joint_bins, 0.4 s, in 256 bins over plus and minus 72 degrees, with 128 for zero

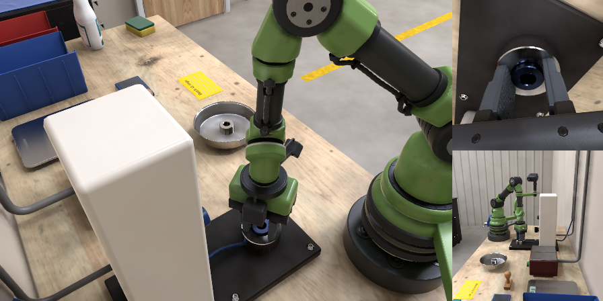R joints -8 46 132 -1 2 -70, 232 34 59, 0 0 -100, -98 20 0, 33. Camera 198 408 580, 17 -71 -69, -98 -20 -4

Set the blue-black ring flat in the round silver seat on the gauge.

128 128 128 128 128 128 125
